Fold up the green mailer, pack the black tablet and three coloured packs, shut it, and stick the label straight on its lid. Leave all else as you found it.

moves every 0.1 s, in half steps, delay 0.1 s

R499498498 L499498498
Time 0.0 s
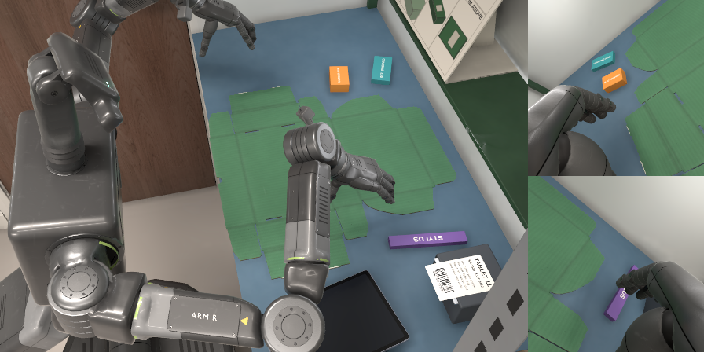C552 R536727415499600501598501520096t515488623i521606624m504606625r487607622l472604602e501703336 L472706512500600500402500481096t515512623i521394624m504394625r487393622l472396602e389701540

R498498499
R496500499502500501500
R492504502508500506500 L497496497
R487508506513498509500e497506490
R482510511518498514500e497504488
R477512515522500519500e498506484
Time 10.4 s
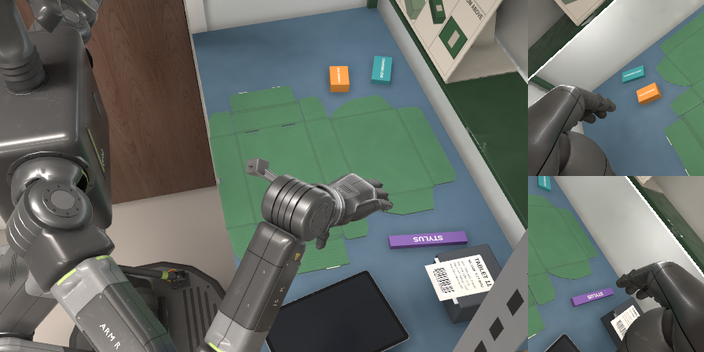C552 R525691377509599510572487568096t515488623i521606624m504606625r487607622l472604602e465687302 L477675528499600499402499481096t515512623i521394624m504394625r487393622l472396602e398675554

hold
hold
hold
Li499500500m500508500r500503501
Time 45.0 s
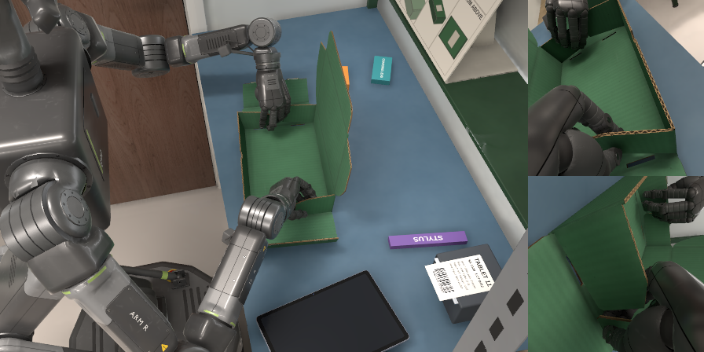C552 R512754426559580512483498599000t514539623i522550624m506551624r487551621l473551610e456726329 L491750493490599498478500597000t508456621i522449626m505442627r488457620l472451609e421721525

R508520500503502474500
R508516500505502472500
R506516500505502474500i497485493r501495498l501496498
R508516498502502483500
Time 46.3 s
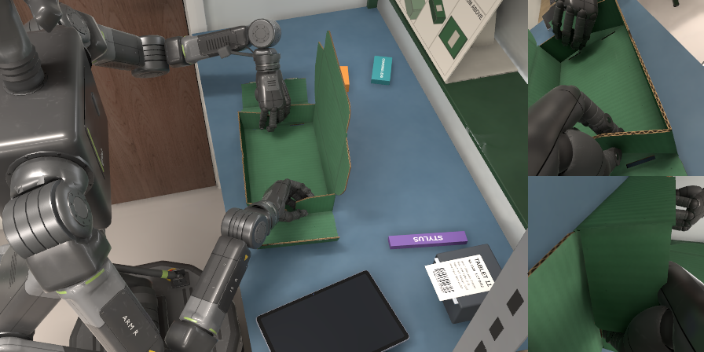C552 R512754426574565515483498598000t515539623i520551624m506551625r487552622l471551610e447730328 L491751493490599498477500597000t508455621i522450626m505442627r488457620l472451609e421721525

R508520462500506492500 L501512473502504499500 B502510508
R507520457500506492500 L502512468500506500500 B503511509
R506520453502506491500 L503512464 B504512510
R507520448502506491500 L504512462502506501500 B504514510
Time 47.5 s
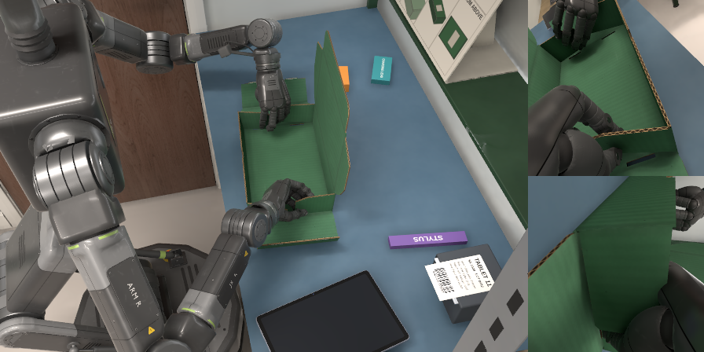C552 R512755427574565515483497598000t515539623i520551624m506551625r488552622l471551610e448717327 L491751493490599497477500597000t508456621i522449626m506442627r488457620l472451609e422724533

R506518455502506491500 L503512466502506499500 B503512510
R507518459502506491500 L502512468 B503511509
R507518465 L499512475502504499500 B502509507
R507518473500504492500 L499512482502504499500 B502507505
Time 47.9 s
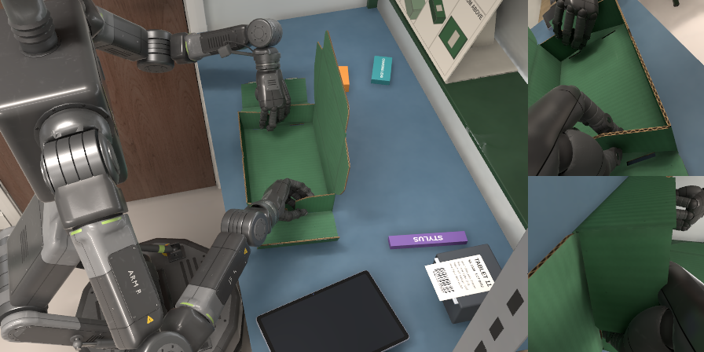C552 R512755427574565515483498598000t515540623i520551624m506551625r488552622l471551610e447712328 L491751493490599498477500597000t508456621i522449626m506442627r488457620l472451609e423725536

R507518479 L497512488 B501505504
R508518485502504491500 L496512495
hold
hold
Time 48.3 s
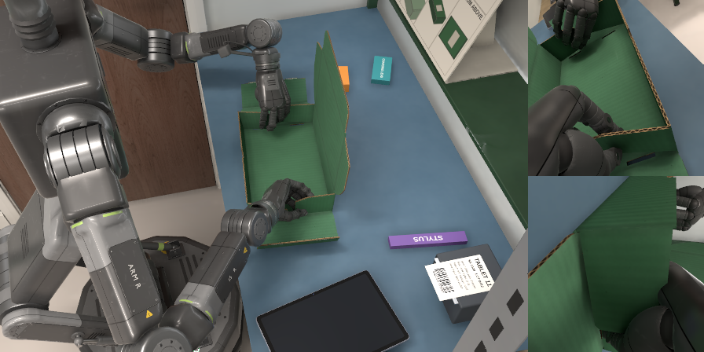C552 R512755427574565514483498599000t515539623i520551624m506551625r488552622l471551610e447709328 L491751493490599498477500597000t508456621i522449626m506442627r488457620l472451609e423725536

Lt514472485r501500499
hold
hold
R506508500501500496500 L499506504
R508516500500500494500 L498510507
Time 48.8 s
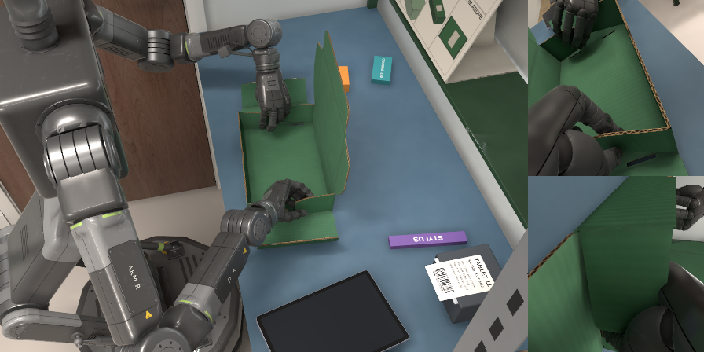C552 R512755426574565514483498599000t514539623i520551624m506551625r488552622l471551610e447710328 L491751493490599498477500597000t509456621i522449626m506442627r489457619l472451609e423725536

R510518499501502489500 L498514507
R510518497 Li496522489m498515492r499499501
hold
L497512505
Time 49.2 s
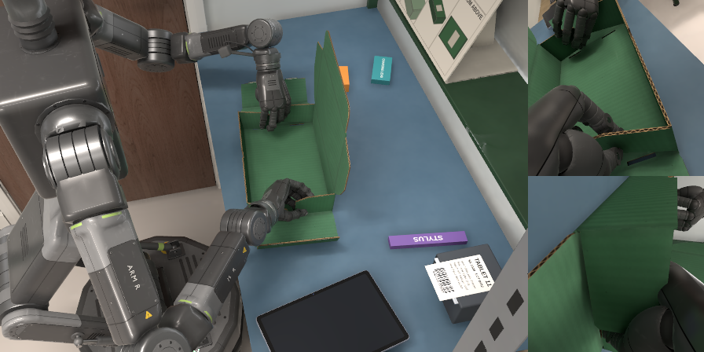C552 R512755427575565514483498599000t515539623i520551624m506551625r488551622l471551609e447710329 L491751493490599498477500597000t509456621i522449626m505442627r489457619l472451609e423725536

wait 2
Lt512476489i497517492m502512494
Lt505491497i499507498m501505498
Lt500501500i500499500m499500500
Lt500501500m499499500r500498500l500498500
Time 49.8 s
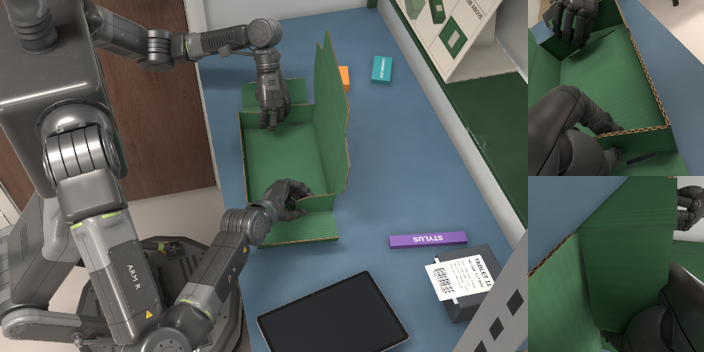C552 R512755427575565514483498599000t515540623i520551625m506551625r488551622l471551609e447710329 L491751493490599498477500597000t508456622i523449626m504441627r488457620l472451609e423725536

Lt500502500i500499500m499499500r500497500l500497500
Lt500502500i500499500m500498499r500496500l500497500
Lt501506501i500495500m500497499r499492502l500495500
Lt504512502i500486500m501493498r499478502l499485500
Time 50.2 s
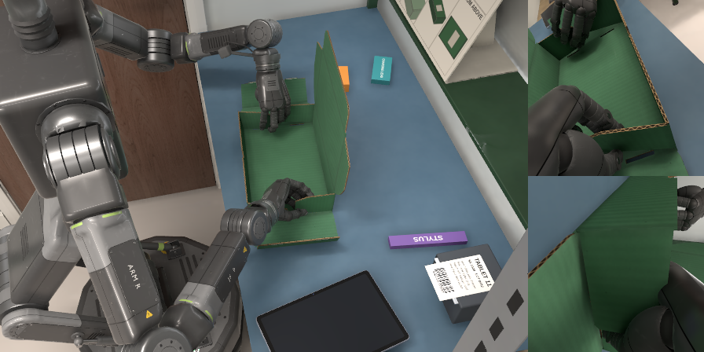C552 R512755427575565514483498599000t515540623i520551625m506551625r488551622l471551609e447710329 L491751494490599498477499597002t508459622i523445627m503438627r488455619l472448609e423725536

Lt505518502i499481498m501490497r499470502l500481500
Lt505516502i498483498m501487497r499470500l499483500
Lt503509501i499492499m501491497r502479499l500490500
Lt502504500i499499500r503486499l501494500
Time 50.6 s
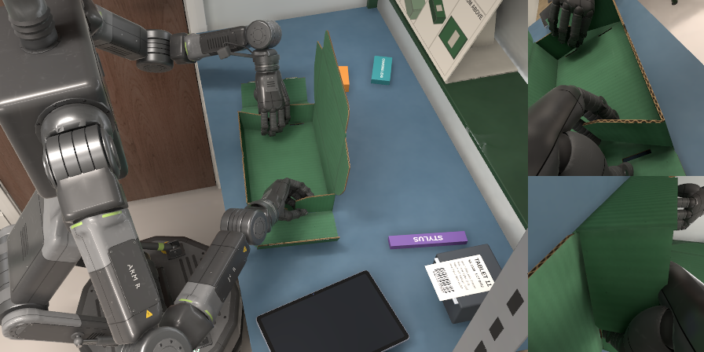C552 R512755427575565514483498599000t515540623i520551625m506551625r488551622l471551609e447710329 L490752494490599499477499597038t513477624i521426625m504423624r487423621l472428609e423726536

L505500503m500503501r501502501
L525498510501506489500t501501500m499505502r499508502
L551496519504512476500r499509501
L565496526504514468500m500503500r499505500
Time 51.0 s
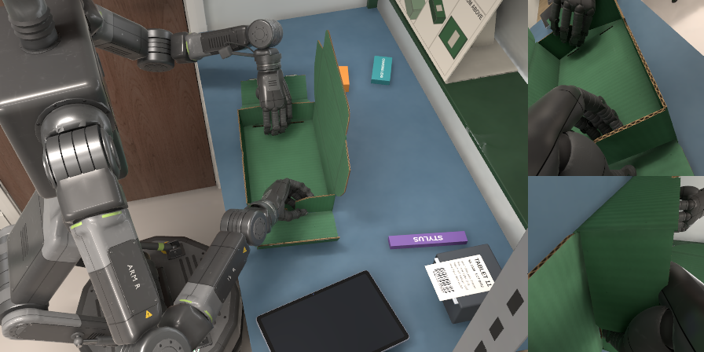C552 R512755427575565514483498598000t515540623i520552625m506551625r488551622l471550609e447710329 L493752495495600499480500598039t515480624i521427625m504425625r488423622l473424609e423725536

L564496528503514466500m500501500
L543498521502508477500m500501500r500501500
L518502514
hold
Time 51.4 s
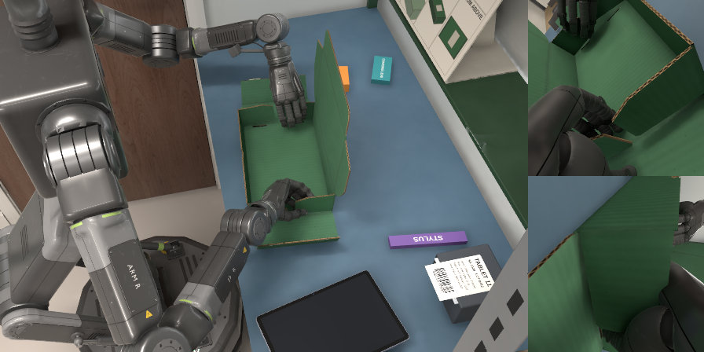C552 R512755427575565514483498598000t515540623i520552625m506551625r488551622l471550609e447710329 L504752500513599501487500599038t515480624i521427625m504427625r487426621l473424609e427723537

hold
hold
Lt500495500i500504500m500505500r500504500l500504500
hold
Lm500505500r500505500l500504500
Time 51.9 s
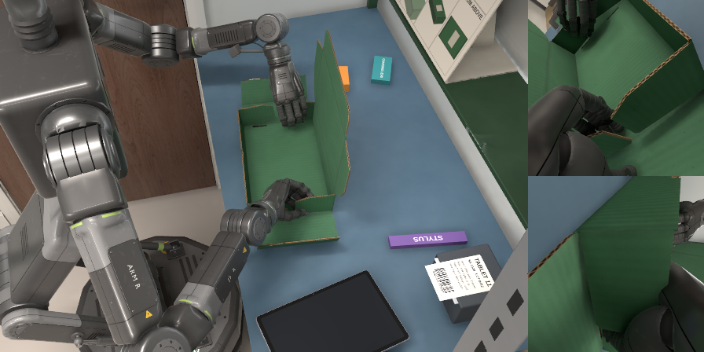C552 R512755427575565514483498598000t515540623i520552625m506551625r488551622l471550609e447710329 L504752500514599501487500599036t515479624i521428625m504428625r488427621l473425609e426723537

Lt500496500i500503500m500505500r500504500l500504500
Lt500496500i500503500m500505500r500504500l500505500
Lt500496500i500503500m500505500r500504500l500505500
Lt500496500i500503500m500505500r500504500l500505500
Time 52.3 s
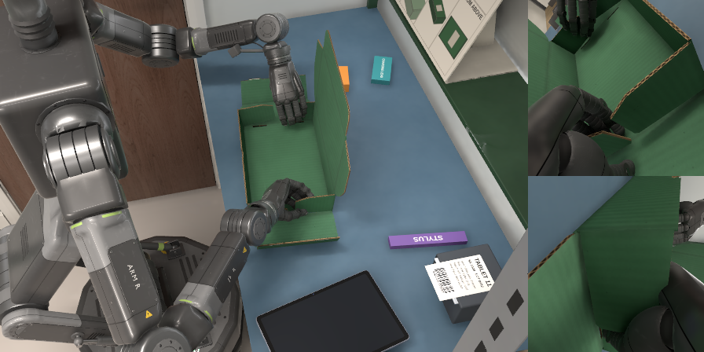C552 R512755427575565514483498598000t515540623i520552625m506551625r488551622l471550609e447710329 L504752500514599501487500599024t515473624i521432625m504435625r488433621l473431610e426723537

Lt500496500i500503500m500505500r500504500l500505500
Lt500496500i500503500m500505500r500504500l500506500
Lt500496500i500503500m500505500r500504500l500506500
Lt500496500i500503500m500505500r500504500l500506500
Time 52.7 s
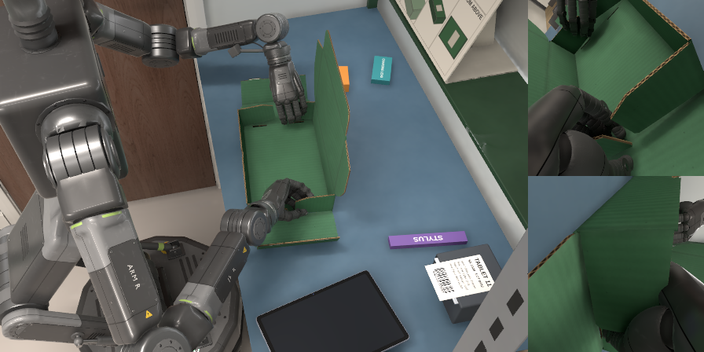C552 R512755427575565514483498598000t515540623i520552625m506551625r488551622l471550609e447710329 L504752500514599501487500599015t515468624i521436625m504441625r488438621l472437610e426723537

Lt500495500i500503500m500505500r500504500l500503500
Lt500500499i500503501m500505500r500504500l500500499
Lt500501500i500504501r500505500
L502500501500500500500i500505500m500500499r500505500
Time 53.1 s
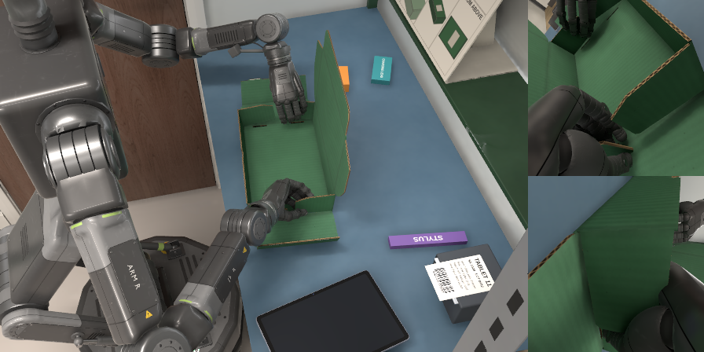C552 R512755427575565514483498598000t515540623i520552625m506551625r488551622l471550609e447710329 L504752500514599501487500599008t515466625i521439625m504447626r488443621l472440610e426723537

Li500507500r500499500
Li500507500m500499500
Lt500492498i500504499m500501500r500502499
Lt502479493i500508495m500505498r500503499
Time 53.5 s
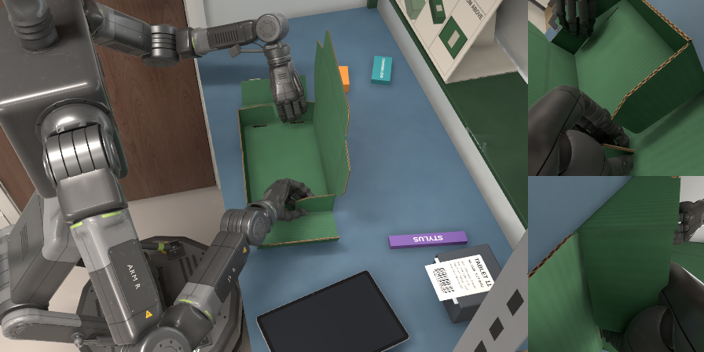C552 R512755427575565514483498599000t515540623i520552625m506551625r488551622l471550609e447710329 L504752500514599501488500599006t515468625i521446626m504447625r488443622l472440609e426723537

L502502501t504468486i499514492m501508496r500504498l501501500
L505502503t504466483i499513491m501510494r501506497l501502500
L505502505t504469484m501511494
R510518497500502494500 Lt504469485i499515493m501512494l500503499
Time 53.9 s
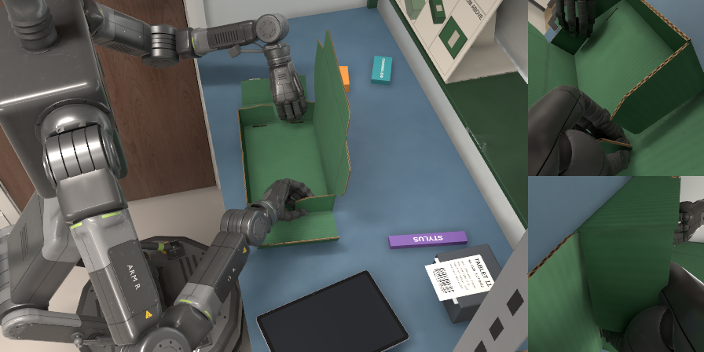C552 R512755427575565514483498598000t515540623i520552625m506551625r488551622l471550609e447710329 L504752500514599501488500599000t515462623i521450624m504447625r487443621l473440609e426723537

Lm501513494
hold
hold
L505502503
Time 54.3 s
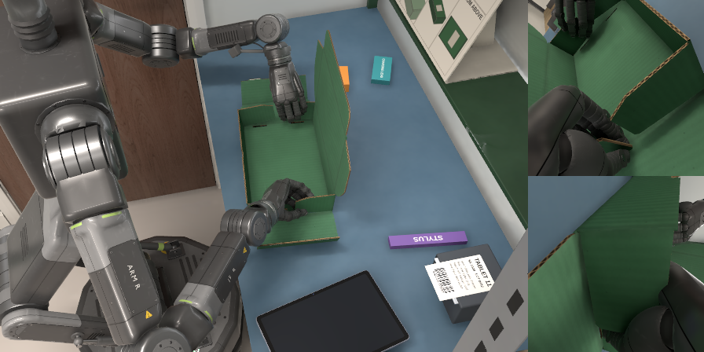C552 R512755427575565514483498598000t515540623i520551625m506551625r488551622l471550609e447710329 L504752500514599501489500599000t515461623i520450624m504447625r487443621l472441609e427723537

Rt504525489i500487494m499492496r501496498l502499500 L506504498
Rt501510497i500495498m499497499r500499499l501499500 L505506496
Rt500499500i499500500m500501500r500501500l500500499 L505506496
R507518502500512492500i499501500l499502500 L506504498
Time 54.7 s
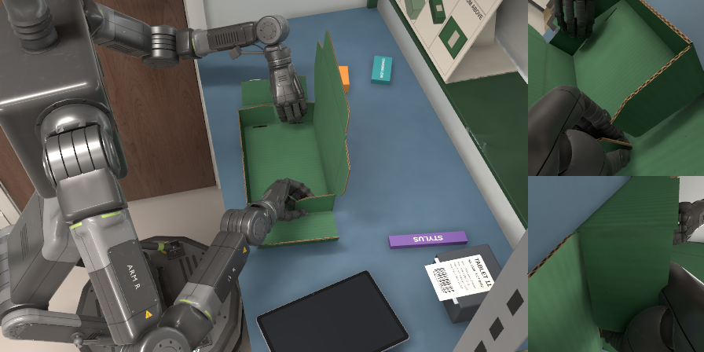C552 R512755427575565514483498599000t515538623i521552625m505552625r488551622l471551610e447710329 L504753499514599501488500599000t515461623i520450624m503447625r488444621l472442608e427723537

R503518510501526489500t500499500i499502500m501502500r500502500
R495516514501534487500t500499499i500503500m501503500r500503500l500502500
R493514512501534487500t501497500i500506500m501506500r500506500l502503499
R500512506498524486500t501496500i500506500m499506500r500508500l502511499
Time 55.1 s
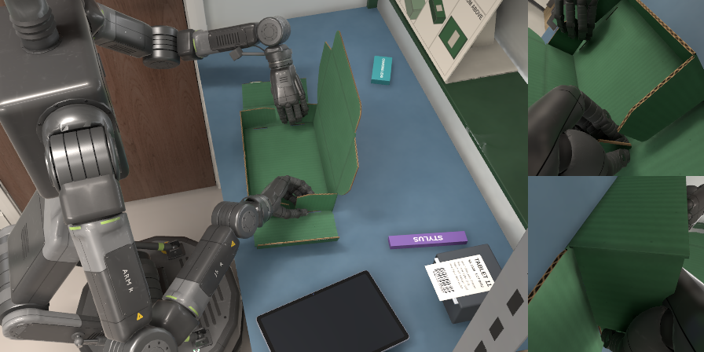C552 R512755429578562502499498600004t514535623i520554625m506555625r488554622l470553609e439721335 L505753498513599501488500599000t515461623i520450624m503447625r488445621l473443608e427723537

R509512504498512486500t501496501m498505500l501509500
R521514500499504488500t501496501i501503501l500507500
R527514499
R529512500 Lt504470485i500515492m502513492l500500501
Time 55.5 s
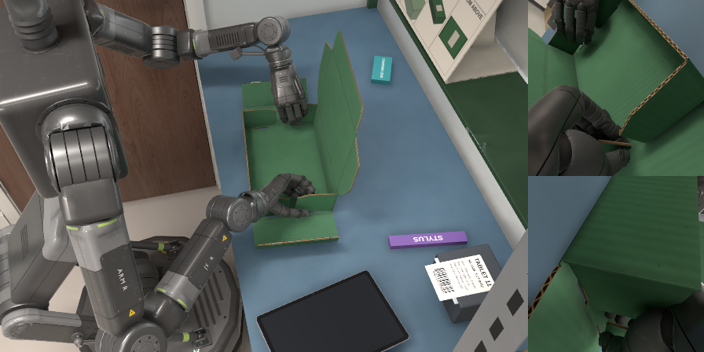C552 R514755429581559496506498600015t515530624i521560625m505560625r488561622l472563609e432729343 L505753498513599501488500599000t515461623i520450624m503447625r488445621l473443608e427723536

R529510498i500497500m499498500r500498500l501498500
R522510498t500501500i500494500m499496500r500495500l501496500
R514512498i500494500m500495500r500495500l501496500 Li501514493l500501500
Ri500494500m500495500r500495500l500496500
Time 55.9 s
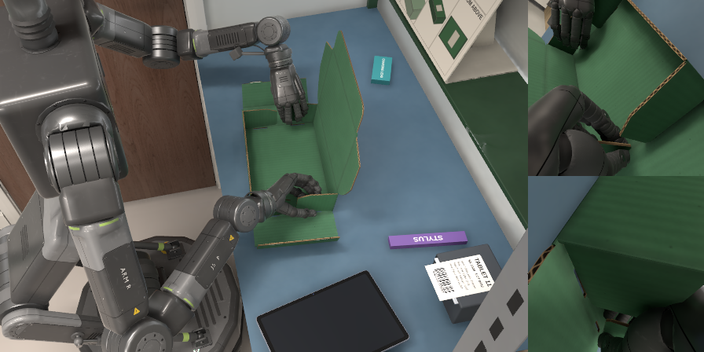C552 R517755430582558496506498600013t516530624i521557626m504558625r488558622l473561609e435729343 L505753498514599501488500599000t515461623i519450624m508448624r488445621l473443609e427723536

R508512498499500496500i500494499m500495500r500495500l500496500
Rm500495500r500495500l500496500 Lm497513493l500502500
Rt500512497i499494498m500498499r500494500l500493500
Rt502525491i499489495m501496497
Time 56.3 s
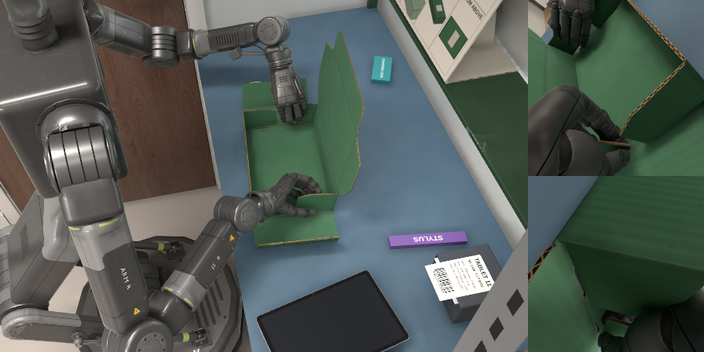C552 R517755430582558496506498600005t516530624i521550625m504552625r488552622l472556609e435729343 L504753498514599501488500599000t514461623i519450624m506448625r488445621l472444609e427723536

Rt504534484i498484491m501494495 Lt506470485i501516492m500513493l501502499
Rt504530485r501493496l501498500
Rt504530486i497482492m500493497r502492496
Ri497482491 Li500514493m497514492
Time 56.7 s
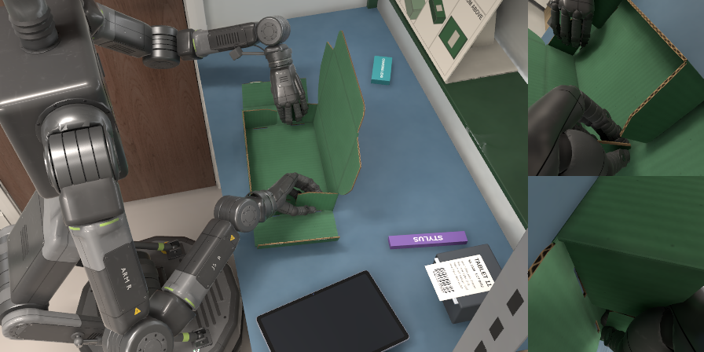C552 R517755430582558496506498600000t516537623i522549624m505551623r487551622l472552609e435729343 L505753498514599501488500599000t515461623i520450624m508448625r488445621l473444609e427723536

R508512498499502498500l501498499
R510514497500502500500r501494497l501498499
R510514497500502500500 Li502515493m498512494r500503499
R509514495500502500500
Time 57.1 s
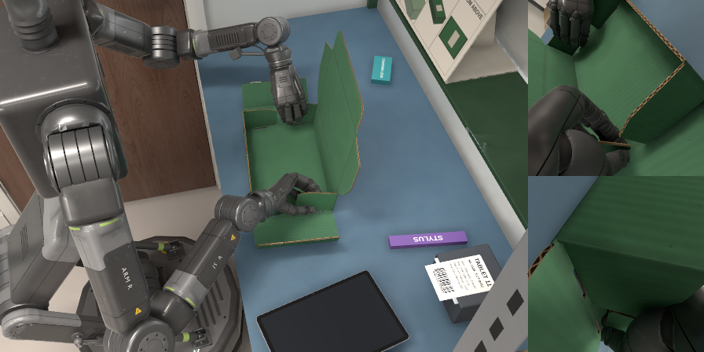C552 R517755430581558497506498600000t515537623i521548624m504550624r488550622l473551609e436728343 L504753498514599501488500599000t514461623i518450624m507449624r488446621l473444609e427723536

Lm499514492l501501500
hold
Lt506470485i499515492m501513493r501504498
Lm502512493l501502499
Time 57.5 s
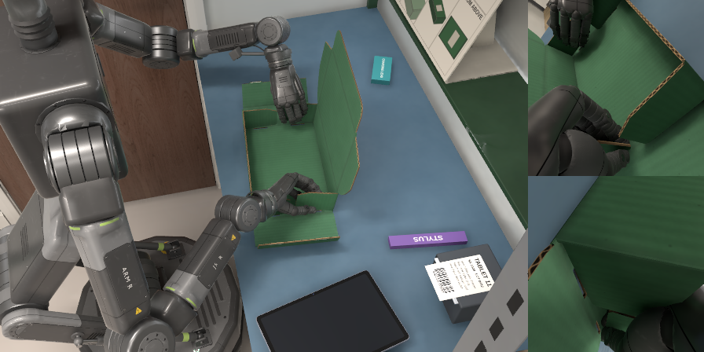C552 R517756430581559497505498600000t515537623i521548624m504550624r488550622l473551609e436728343 L504753498514599501488500599000t514461623i521450624m502448625r487445621l473444609e427723536

Rt502518493i499490495m500497498r500497498l500499500
Rt500502500i500499500m500499500r500499500l500499500
Rt500499500i500501500m500501500r500501500l500501500
Rt500499500i500502500m500502500r500502500l499502500
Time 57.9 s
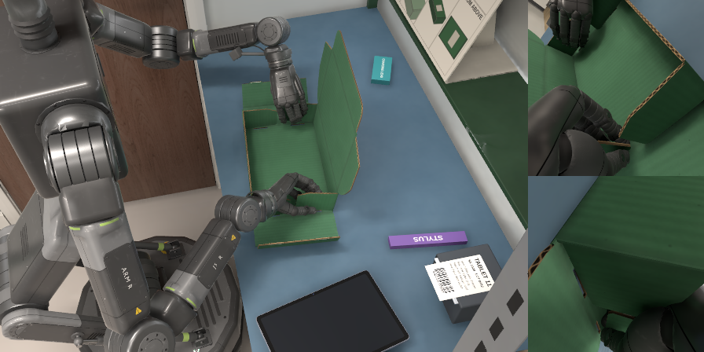C552 R517756430581559496506498600000t515535624i521548625m504550624r487551622l472551609e436728343 L504753498514599501488500599000t514461623i521450624m501448625r488446621l473445609e427723536

Rt500499499i500503500m500503500r500502500l500503500
Rt500499499i500503500m500503500r500503500l500503500
Rt501498499i500504500l501503500 Lt507469485i498516492r500503499l500501500
R508512498
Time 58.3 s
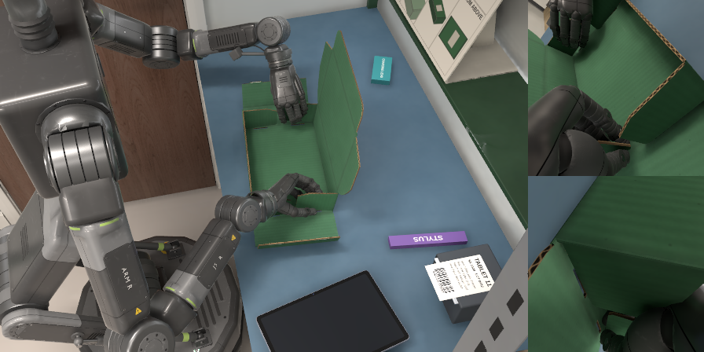C552 R517756430581559496506498600004t515533623i521550624m504553624r488553622l472554609e436728343 L504753498514599501488500599000t515461623i521450624m501448625r488446621l473445609e427723536

Ri500504501l500501500 L503502503
Rt500498502i501506502m500502502r500504500l500505500 L501506502
Rt500503501i500502501m500501501r500499500l500499500 L501508502i497517491m504513493r501503499
Rt500508499i500499500r500496500l500496500 L501510504
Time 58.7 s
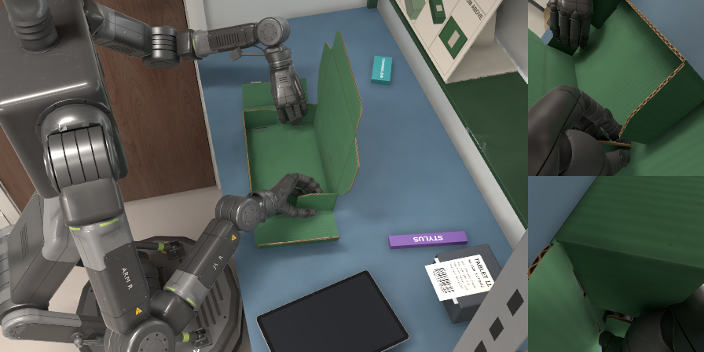C552 R517756430581559496506498600008t515530624i521553624m504555625r488556622l473558609e436728343 L504753498514599501488500599000t515462624i522450624m501448625r487446621l473445609e427723536

Rm500499499 L501510504
Rt500504499i500498500m500498500r500496499l500496500
Rt500501500i500499500m500499500r500498499
Rt500502500m500499500
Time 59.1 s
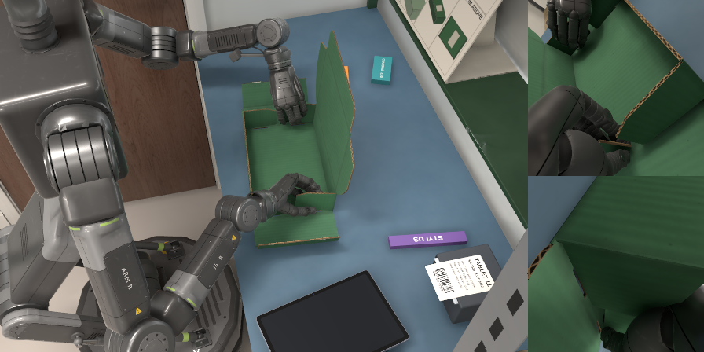C552 R517756430581559496506498600002t516536623i520552624m504554625r487552622l473553609e436728343 L504754498514599501488500599000t515462624i522451624m501449625r488446621l473445609e426723536

Rt501513496i500494498m500497499r501497499
Rt503525490i499488495m501494497r501496498l500498499 Lt508469484i498517490m504513492
Rt504530485i499484492m501492496r501495498
Rl501497499
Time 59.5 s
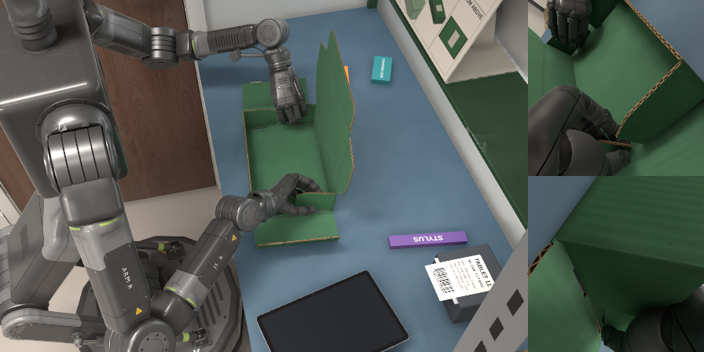C552 R517756430581559497506498600000t516538623i520551624m504552624r488552622l472552609e436728343 L504754498514599501488500599000t515462624i521451624m501449624r488446621l473445609e426723536

Rt504529485i499483492m500492496 Li499516491
Rt503529486r501494497
hold
hold
